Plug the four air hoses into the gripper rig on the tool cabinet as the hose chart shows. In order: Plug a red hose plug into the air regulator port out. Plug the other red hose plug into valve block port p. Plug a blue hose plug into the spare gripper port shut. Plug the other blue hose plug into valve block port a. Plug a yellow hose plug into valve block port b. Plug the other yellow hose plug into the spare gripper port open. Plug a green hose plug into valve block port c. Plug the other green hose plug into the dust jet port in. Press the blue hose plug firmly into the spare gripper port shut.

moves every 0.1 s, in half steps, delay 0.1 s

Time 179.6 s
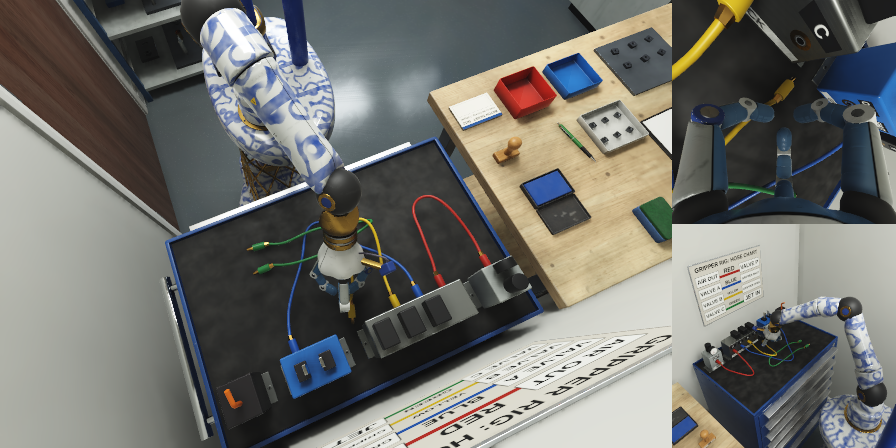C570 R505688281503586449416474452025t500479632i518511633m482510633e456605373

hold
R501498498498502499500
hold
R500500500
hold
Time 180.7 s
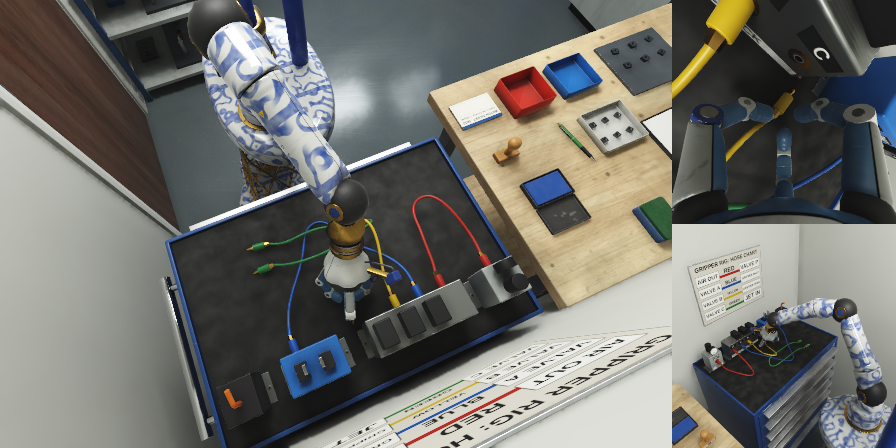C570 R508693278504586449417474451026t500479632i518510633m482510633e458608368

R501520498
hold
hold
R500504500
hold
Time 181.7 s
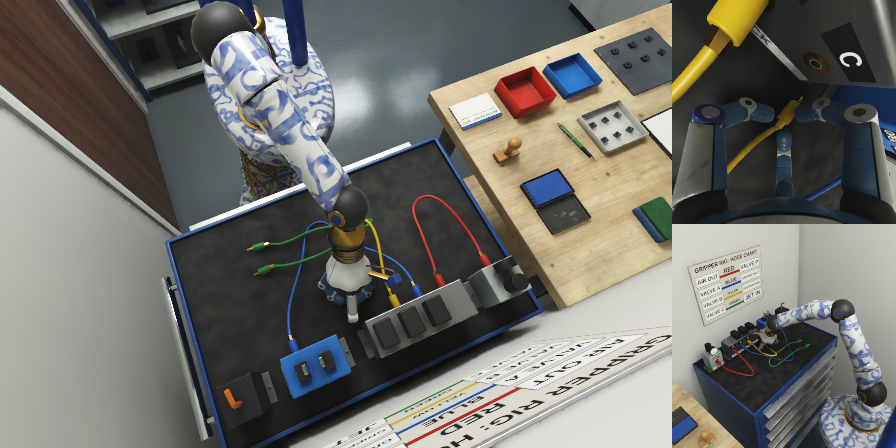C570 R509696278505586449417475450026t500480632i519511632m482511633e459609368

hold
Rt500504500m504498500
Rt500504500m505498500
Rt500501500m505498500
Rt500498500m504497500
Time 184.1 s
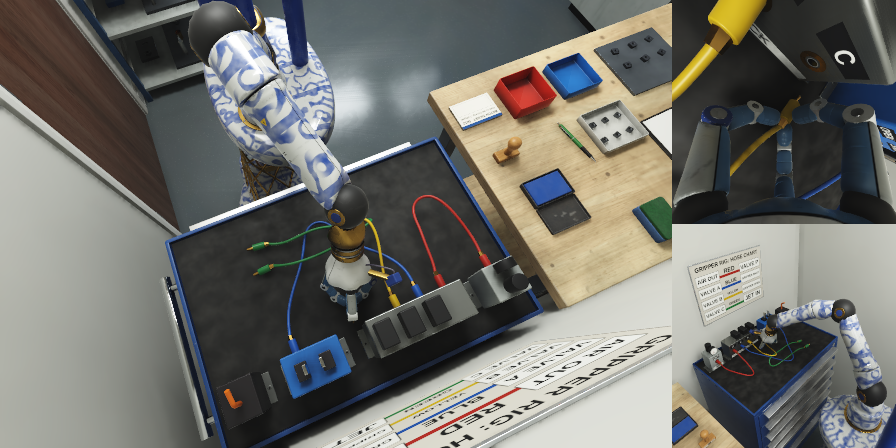C570 R508694279504586448417474450012t500487632i516509631m491506632e458608369

R497482510i498499500m504496497
R497486505t500504498i497498499
R498492504t500504498i495498498m505496496
hold
hold
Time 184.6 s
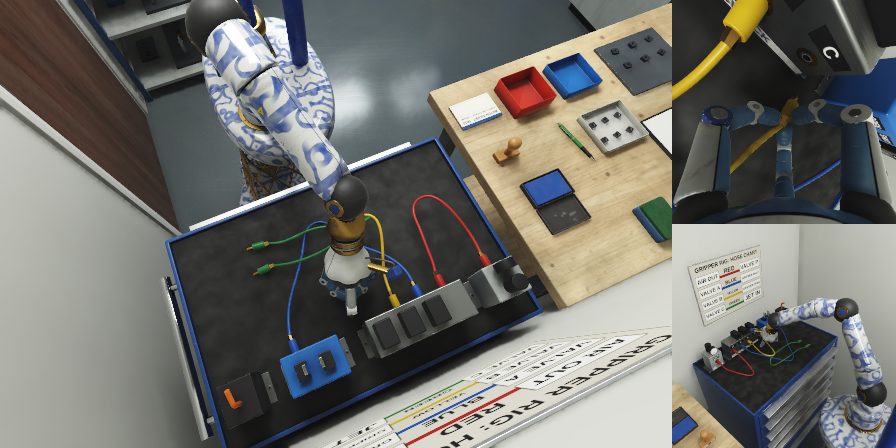C570 R508691280504586448417474450010t500487632i515509631m492505632e457607371

Rt500505498i496498498
hold
R500498500
R500480500
R500462500
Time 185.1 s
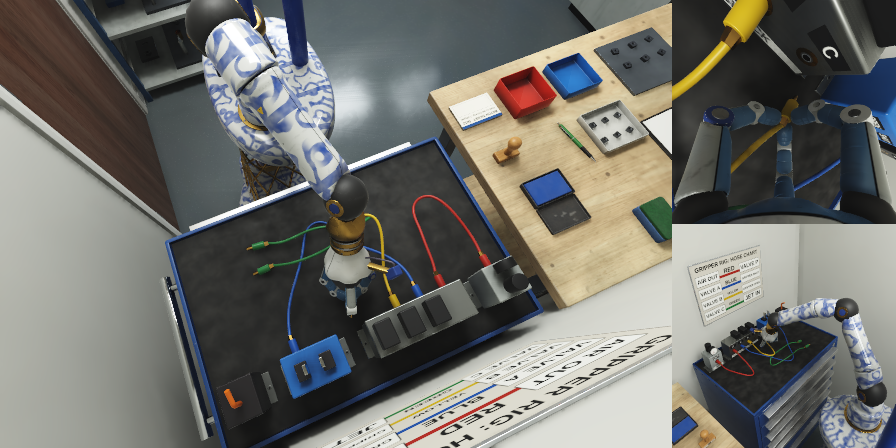C570 R508689280504586448417474450010t500488633i515509631m492505632e457606371

R499452502
R499450502500498500500
R493444505496494500500
R483438512487488498500
R455458514479482496500
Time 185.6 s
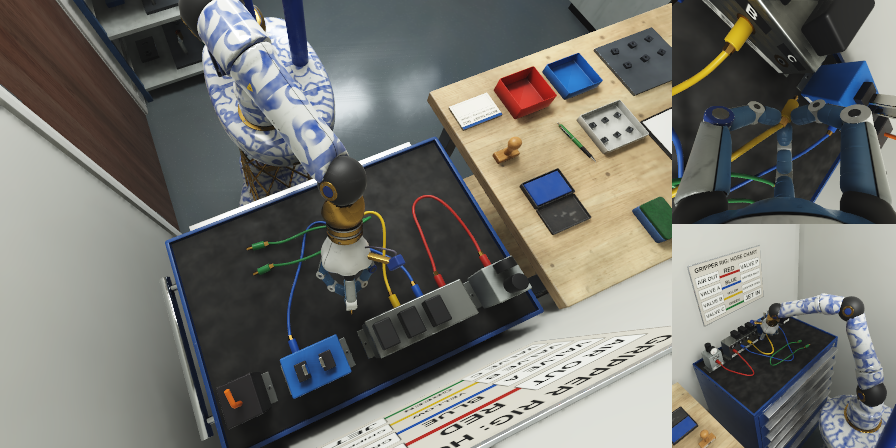C570 R506674281507583445420472448010t500488633i515509631m492505632e454601379

R429488507476476495500i495497497m507495495
R421522497475472492500t500506496i494496497m508495495
R431548486475474492500i493496496m509494494
R453558474481480493500i494497497m508495495
R475556470489486495500t500507495i493496496m509495493
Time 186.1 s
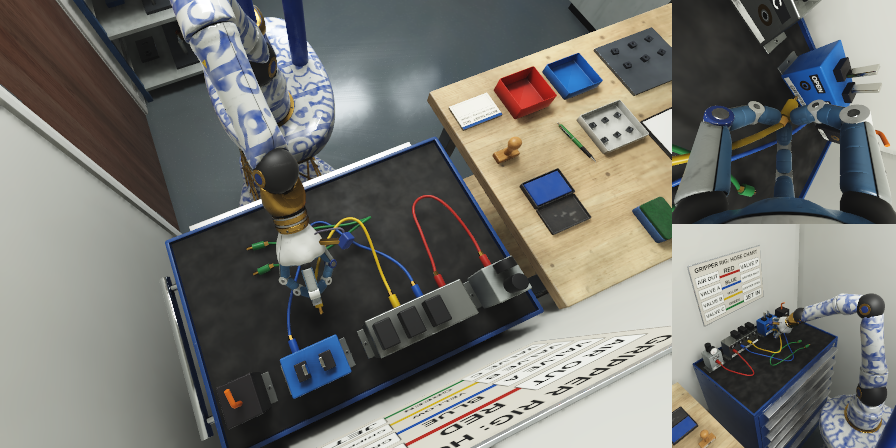C570 R490680279526568431430464438009t500488633i514508631m492505633e445597387

R489544468495492497500t500507496i494497497m508495494
R500526469t500507495i493496496m509495493
R504512475t500508495m510494493
R504504484t500506496i496497498m507496495
R503498490i495497497
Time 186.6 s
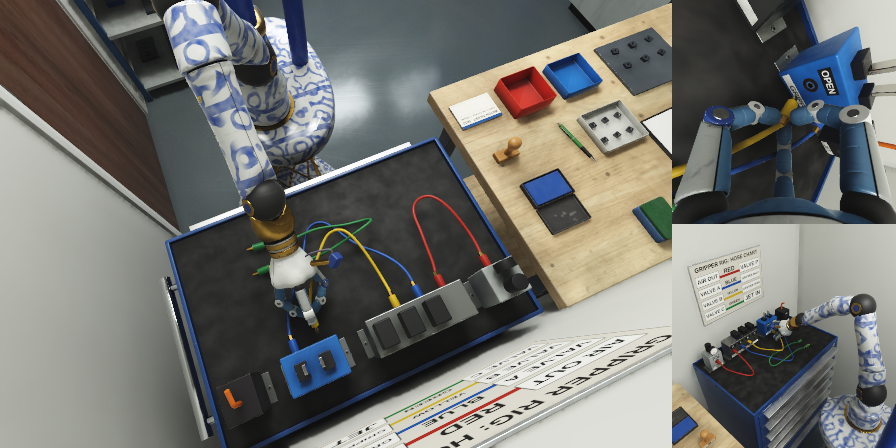C570 R489687272529566430432463437009t500488633i514508631m492505633e445601379

R503498495t500507496i494496497m509495494
R502502496t500508495i493496496m509494493
Rt500507496i494496497m509495494
Rt500506496i495497497m507496495
hold
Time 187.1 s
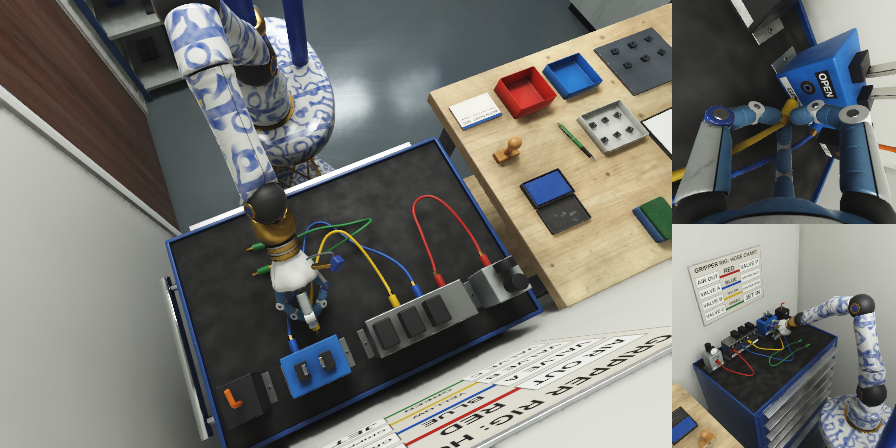C570 R490687271529566430432463437009t500488633i514508631m492505633e445602378

hold
R501498498492498498500
R503494499487498496500
R506492501485496495500m508495494e547490514
R503490499485496495500t500507495i494496496m509495493e543494512
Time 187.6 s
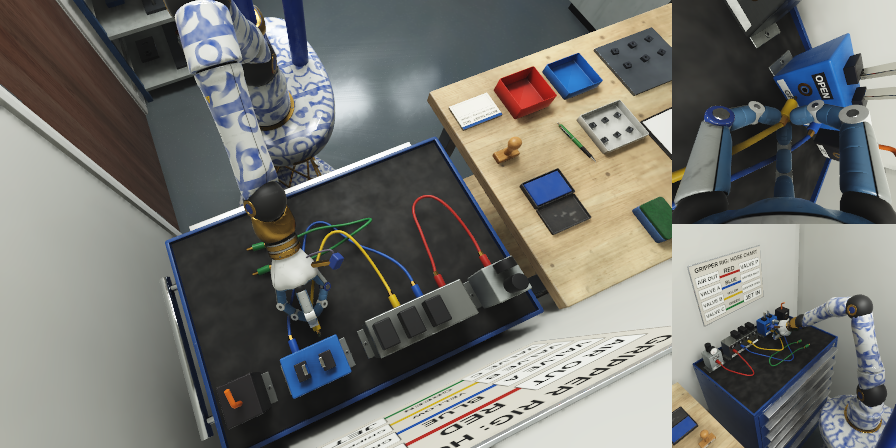C570 R490686271531560426432460439009t500488633i514508631m492505633e452600380

R502490496488498496500t500506496i495497497m508495495e528496507
R499494497495500497500e512498504
R498496499
hold
hold
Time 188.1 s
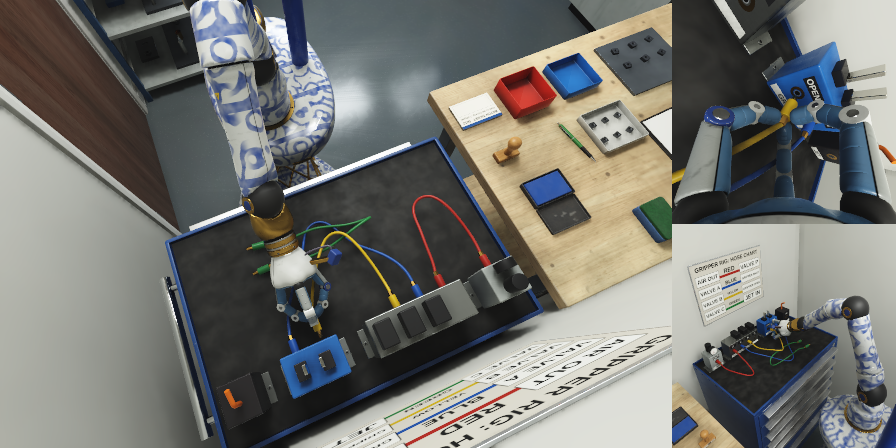C570 R490684270533555423431458441009t500488634i514508631m492505633e456600381

R500500500
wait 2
R501500498
R503500495
R503500495
R501500494
R501502494498500499500
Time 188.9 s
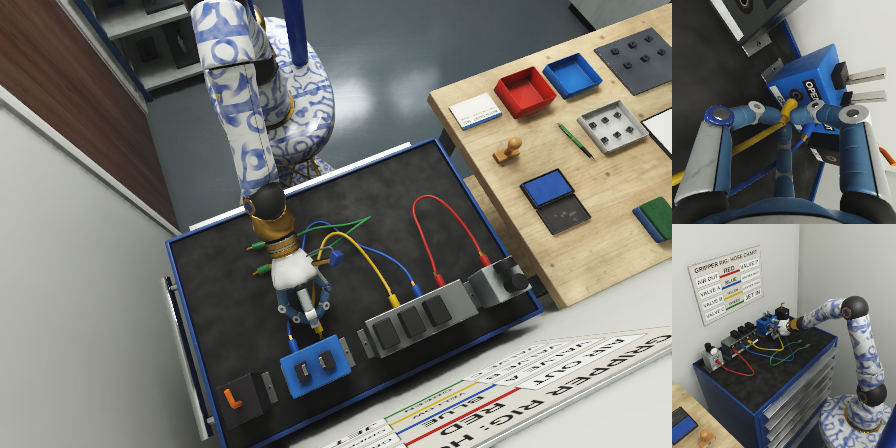C570 R491684269533555423431458441009t500488634i514508631m492505633e456600380

R504502493
R505502494496498498500
R505504494495498497500
R504504493
Rt500507496i494497497m509495494
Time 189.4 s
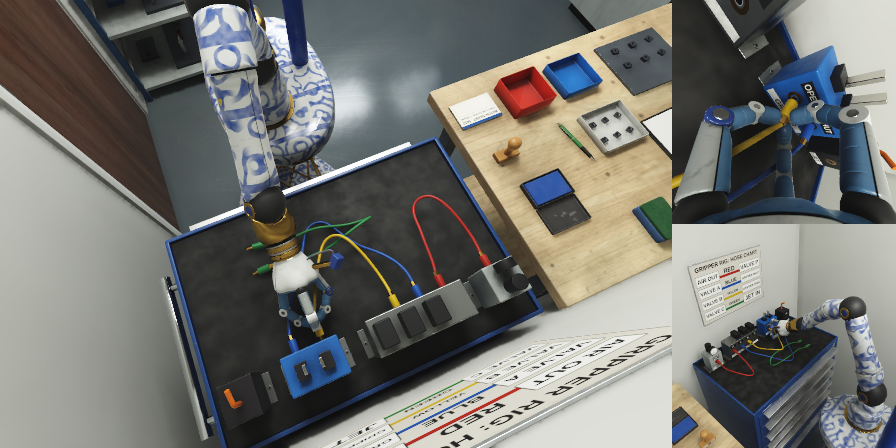C570 R492685267534552422431458442009t500488634i514508631m492505633e458601379

R503500495t500508495i494496496m510495493
Rt500509494i493496496m510494492
hold
hold
R505502494498500499500
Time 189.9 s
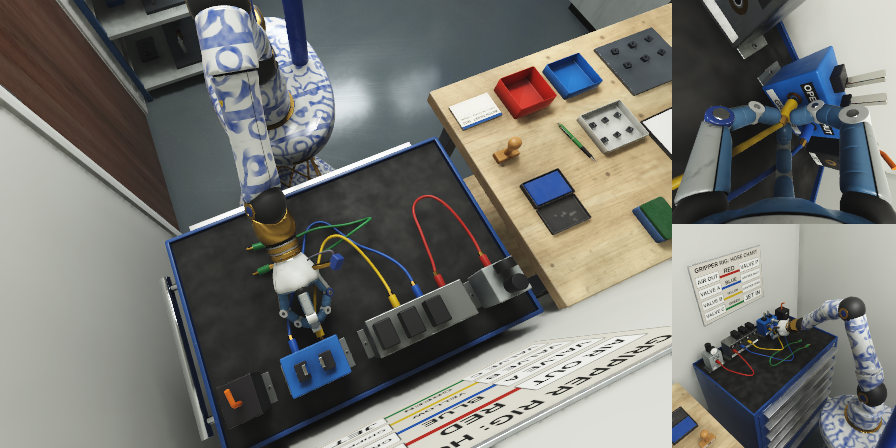C570 R492685267534552422431457442009t500488633i513508631m492505633e458601379

R506504492496500498500
R505504489
R507504486502500501500
R508504484504500502500
R509502482504498502500
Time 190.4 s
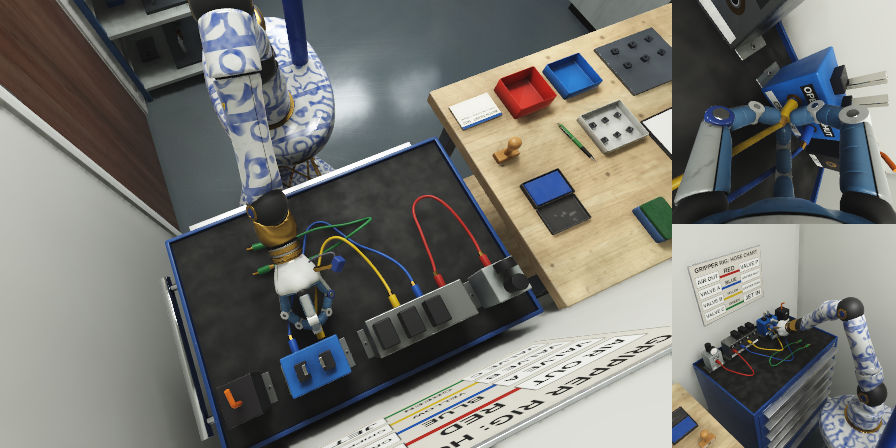C570 R492685266533552421430457442009t500487633i513508630m491504633e459602378

R511502479505498503500
R512502477
R512502477
R510502480
R506504487
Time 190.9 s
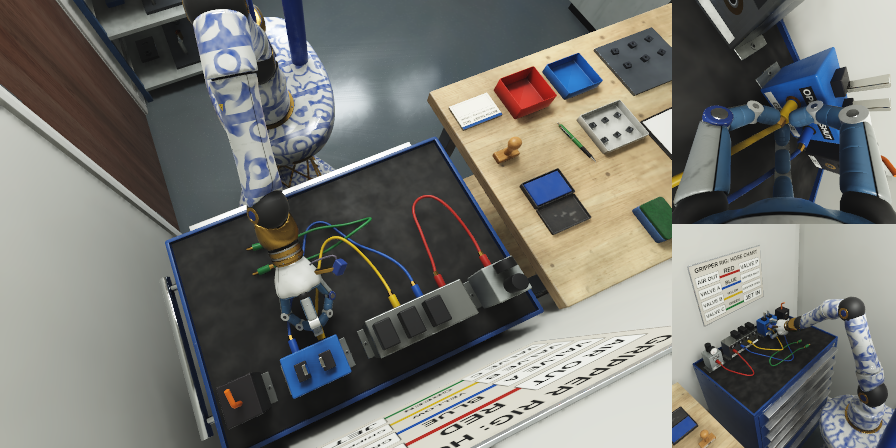C570 R492685266533554423431458441009t500487633i513507629m490503632e457602377

R504504496
R503504499
R501502503
hold
hold
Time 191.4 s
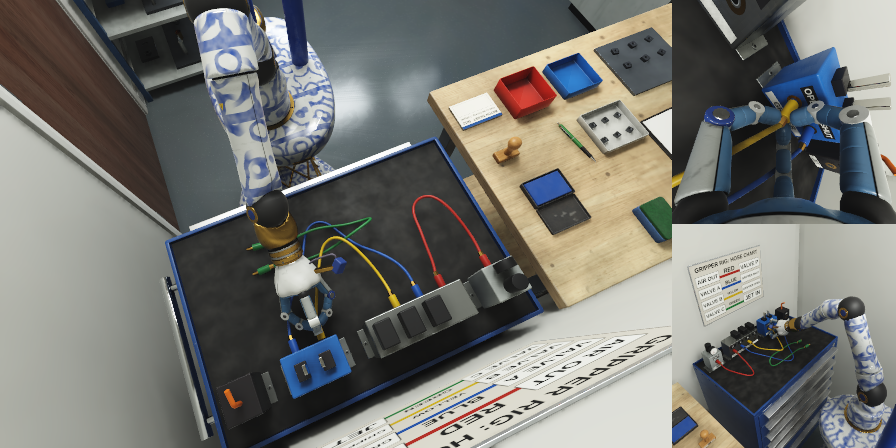C570 R492685266533554423431458441009t500488633i513509630m491505633e457602378

R504500500t500508495
R507496499t500508494m511494492
R509496496
R509498491
R511498487
R512498484
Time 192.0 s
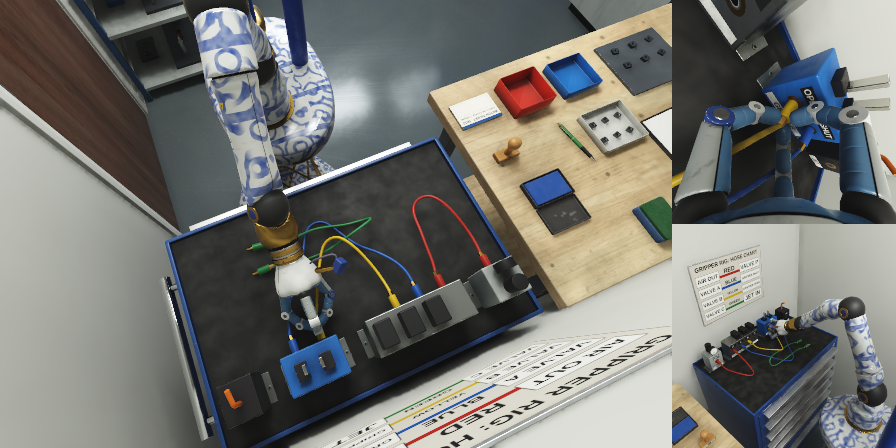C570 R493685266533554423431458441009t500488633i512508630m490504633e457602378

R516498481
R519498480
R517496479
R512494479
R511496479
